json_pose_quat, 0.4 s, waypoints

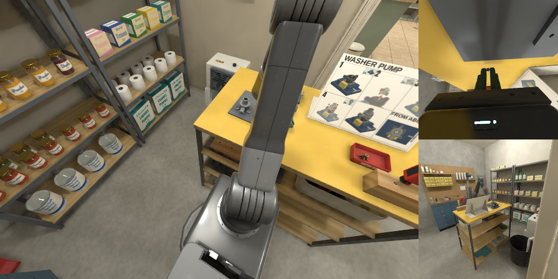R 512 -61 949, 0 -59 -81, 100 -1 1, 8. Base. Head 29 54. Camera -104 35 1518, 51 28 -81, 48 -88 0
{"arm": {"position": [0.512, -0.061, 0.949], "rotation": [0.219, 0.678, 0.667, -0.218], "gripper": 0.008}, "base": [0.000, 0.000, 0.000], "head": [0.500, 0.950]}

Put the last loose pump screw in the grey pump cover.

{"arm": {"position": [0.509, 0.013, 0.956], "rotation": [0.064, 0.777, 0.622, -0.078], "gripper": 0.006}, "head": [0.498, 0.948]}
